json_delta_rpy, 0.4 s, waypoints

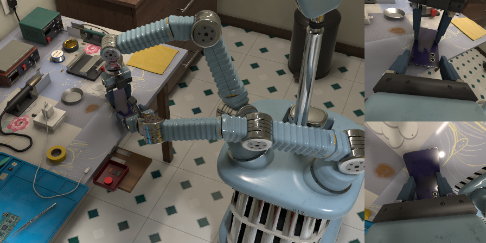R 179 -610 728, -1 0 -100, -83 55 1, 54. L 226 -541 721, -51 -75 -42, -82 57 0, 76. Camera 1292 253 1998, -61 -34 -71, -45 89 -4

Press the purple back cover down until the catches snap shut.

{"right": {"position": {"x": 0.6, "y": 0.1, "z": -6.2}}, "left": {"position": {"x": -0.1, "y": 0.1, "z": -0.5}, "rotation": {"roll": 0.1, "pitch": -0.1, "yaw": 0.0}, "grip": 0.76}}
